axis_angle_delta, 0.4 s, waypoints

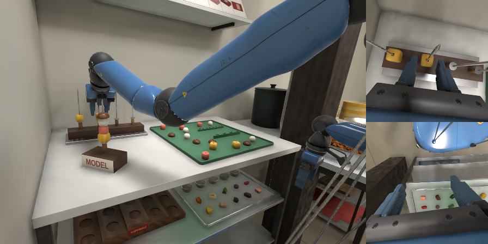R 192 -224 756, 7 0 -100, 0 100 0, 94. L 784 362 956, 57 -7 -82, -13 -99 0, 40. Camera -2 560 1129, 75 -61 -26, -62 -78 6

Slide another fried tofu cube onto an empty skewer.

right position: 0.0 0.0 0.1; rotation: 0.06 -0.99 -0.12 0.4
left position: -5.5 -1.5 3.4; rotation: -0.49 0.81 -0.30 0.1
